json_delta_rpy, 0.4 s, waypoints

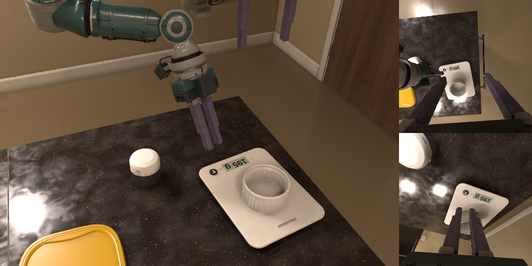R 397 -95 100, 39 16 -91, -37 93 0, 15. L 348 26 276, 0 0 -100, 0 100 0, 80. Camera 906 -329 578, -72 29 -63, 37 93 0

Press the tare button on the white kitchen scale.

{"right": {"position": {"x": -15.1, "y": -6.0, "z": 35.9}, "rotation": {"roll": 0.1, "pitch": -0.1, "yaw": 0.0}, "grip": 0.85}, "left": {"position": {"x": -0.2, "y": -0.1, "z": -0.2}}}
